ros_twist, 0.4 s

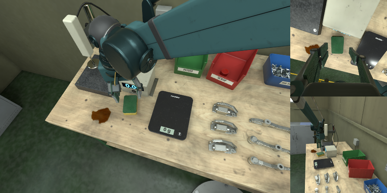R 800 266 115, -1 -1 -100, -46 -89 1, 83. Camera 449 317 658, 48 -17 -86, -46 -89 -8

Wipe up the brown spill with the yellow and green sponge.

twist: {linear: {x: 0.001, y: 0.017, z: -0.026}, angular: {x: -0.01, y: 0.00, z: 0.00}}
gripper: {position: 0.085}
